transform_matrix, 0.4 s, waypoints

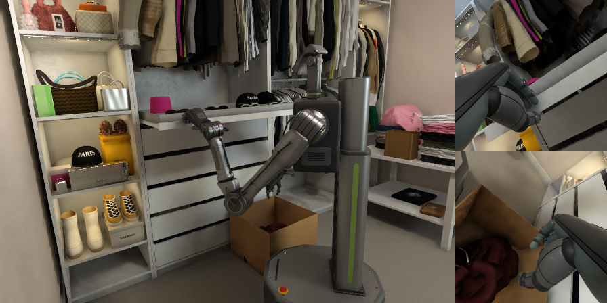R 282 -491 485, 6 -26 -96, 77 62 -12, 35, tips 18 19 148, 17 93 149, 7 51 88, -12 48 78, -25 46 71. L 638 6 1051, 64 -63 -44, -31 31 -90, 14, tips 18 -38 148, 25 -69 150, 5 -69 149, -15 -69 145, -33 -69 130. Camera 117 1344 1222, 24 -94 -22, -97 -24 -5
right matrix: -0.630 0.774 0.062 0.282 0.738 0.622 -0.262 -0.491 -0.241 -0.119 -0.963 0.485; gripper: 0.035; thumb: 0.018 0.019 0.148; index: 0.017 0.093 0.149; middle: 0.007 0.051 0.088; ring: -0.012 0.048 0.078; little: -0.025 0.046 0.071
left matrix: -0.706 -0.309 0.637 0.638 -0.709 0.311 -0.633 0.006 -0.002 -0.899 -0.439 1.051; gripper: 0.014; thumb: 0.018 -0.038 0.148; index: 0.025 -0.069 0.150; middle: 0.005 -0.069 0.149; ring: -0.015 -0.069 0.145; little: -0.033 -0.069 0.130

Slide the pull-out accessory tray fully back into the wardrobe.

right matrix: -0.631 0.774 0.062 0.282 0.737 0.622 -0.263 -0.491 -0.242 -0.120 -0.963 0.486; index: 0.017 0.093 0.150; little: -0.026 0.047 0.071
left matrix: -0.706 -0.309 0.638 0.637 -0.709 0.311 -0.633 0.007 -0.003 -0.899 -0.439 1.051; gripper: 0.000; thumb: 0.019 -0.053 0.144; index: 0.025 -0.061 0.147; middle: 0.005 -0.063 0.147; ring: -0.015 -0.068 0.145; little: -0.032 -0.069 0.130
